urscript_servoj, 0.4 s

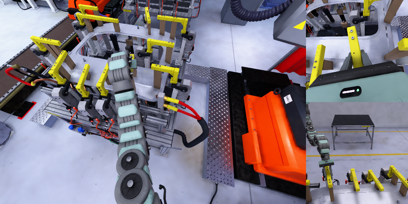R joints -21 21 5 16 -4 -30 13, 902 152 1324, 63 -1 -78, -1 -100 0, 30. Torso joints 590. Base. Head 0 60. Camera 286 0 1901, 50 0 -87, 0 -100 0
servoj([-0.3655, 0.3625, 0.0895, 0.2788, -0.0708, -0.5163, 0.2235])
rq_move(186)
set_torso([0.590])
set_base([0.000, 0.000, 0.0000])
set_head([-0.0013, 1.0500])

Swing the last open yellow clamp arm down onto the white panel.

servoj([-0.3626, 0.3745, 0.0878, 0.2541, -0.0704, -0.5019, 0.2215])
rq_move(255)
